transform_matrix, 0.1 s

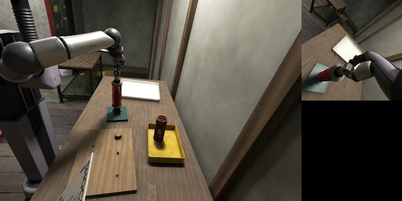R 463 -42 276, -1 -2 -100, 18 98 -2, 12, tips 12 28 104, 20 51 106, 5 53 105, -8 34 54. Base. Camera 572 -757 539, 10 86 -50, 99 -5 12
matrix: -0.984 0.181 -0.005 0.463 0.181 0.983 -0.016 -0.042 0.002 -0.017 -1.000 0.276; gripper: 0.012; thumb: 0.012 0.028 0.104; index: 0.020 0.051 0.106; middle: 0.005 0.053 0.105; ring: -0.008 0.034 0.054
base: 0.000 0.000 0.000

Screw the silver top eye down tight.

matrix: -0.692 0.721 -0.003 0.463 0.721 0.692 -0.005 -0.042 -0.001 -0.006 -1.000 0.277; gripper: 0.000; thumb: 0.015 0.046 0.096; index: 0.018 0.040 0.101; middle: 0.005 0.043 0.101; ring: -0.008 0.034 0.052
